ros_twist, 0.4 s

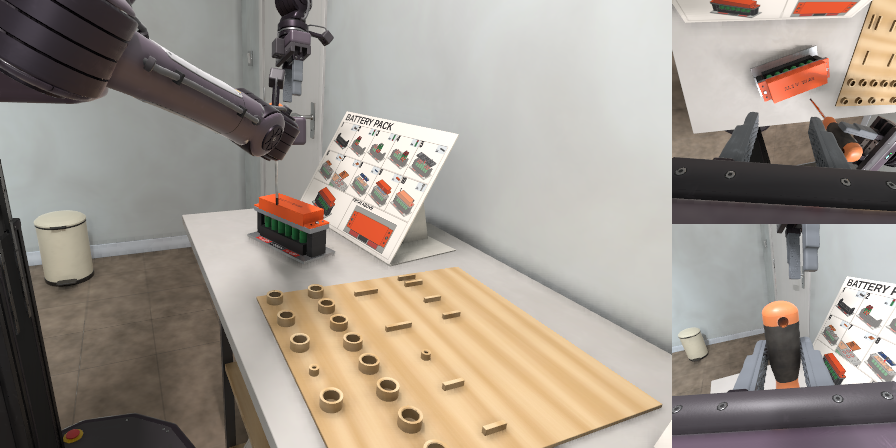R 444 1 263, 15 98 -10, 99 -15 2, 33. L 501 147 321, -6 -33 -94, 17 -93 31, 52. Base. Camera 325 -894 389, 26 91 -34, 97 -26 5

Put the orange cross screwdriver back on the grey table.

right_twist: {linear: {x: -0.095, y: 0.002, z: -0.082}, angular: {x: -1.19, y: -0.08, z: 0.31}}
right_gripper: {position: 0.000}
left_twist: {linear: {x: 0.080, y: 0.230, z: -0.047}, angular: {x: -0.51, y: 0.16, z: 0.55}}
left_gripper: {position: 0.052}
cmd_vel: {linear: {x: 0.000, y: 0.000}, angular: {z: 0.000}}
